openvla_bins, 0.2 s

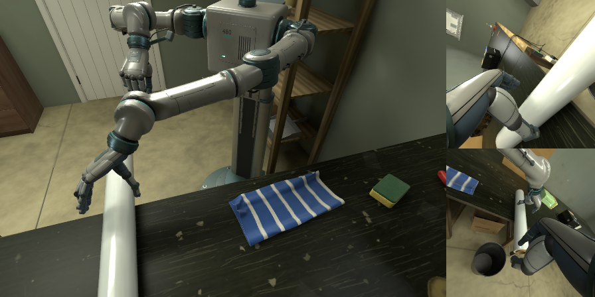R -238 -165 756, 1 74 68, -12 67 -73, 11, tips 15 26 122, 15 68 123, 6 36 87, -8 31 78, -18 32 70. L -267 118 581, 11 92 37, 96 -20 20, 93, tips 15 10 122, 21 -103 119, 4 -105 122, -13 -106 119, -29 -102 98. Camera 1410, 0 -73 -68

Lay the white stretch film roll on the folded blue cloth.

128 128 128 128 128 128 29 128 128 128 128 128 128 128 128 128 128 128 128 128 128 128 127 143 142 128 127 127 255 128 128 128 128 128 128 128 128 128 128 128 128 128 128 128
